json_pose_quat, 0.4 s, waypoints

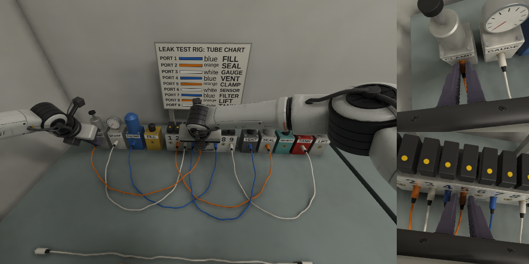R 653 -9 60, 54 -2 -84, -4 -100 0, 20. L 673 414 58, 55 9 -83, -5 -99 -14, 11. Base. Head 0 38. Camera 157 0 515, 79 0 -62, 0 -100 0
{"right": {"position": [0.653, -0.009, 0.060], "rotation": [0.005, 0.959, -0.021, 0.283], "gripper": 0.020}, "left": {"position": [0.673, 0.414, 0.058], "rotation": [0.059, -0.956, 0.042, -0.286], "gripper": 0.011}, "base": [0.000, 0.000, 0.000], "head": [-0.001, 0.665]}

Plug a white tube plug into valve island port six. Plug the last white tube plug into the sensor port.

{"right": {"position": [0.651, -0.009, 0.060], "rotation": [0.006, 0.958, -0.021, 0.285], "gripper": 0.026}, "left": {"position": [0.672, 0.415, 0.057], "rotation": [0.059, -0.956, 0.042, -0.283], "gripper": 0.026}, "head": [0.001, 0.665]}
